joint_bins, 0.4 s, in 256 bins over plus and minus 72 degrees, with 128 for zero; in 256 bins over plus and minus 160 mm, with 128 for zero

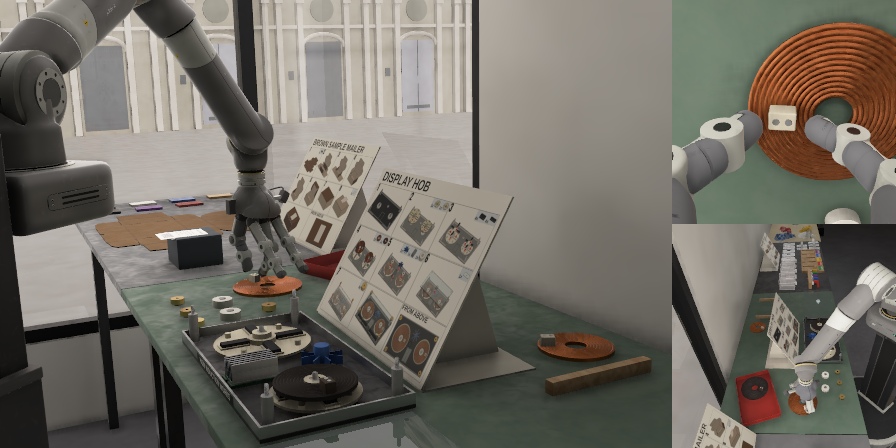R joints -12 54 -19 97 21 39 73, 628 -15 895, 1 3 -100, -33 -94 -3, 30, tips 0 -28 176, 30 123 158, 0 26 178, -30 125 157. Torso joints 896. Base. Camera -724 -929 1292, 87 46 -19, 46 -89 -4

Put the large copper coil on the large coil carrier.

129 131 129 126 130 126 128 51 128 128 128 128 128 128 128 128 128 128 128 128 128 128 128 128
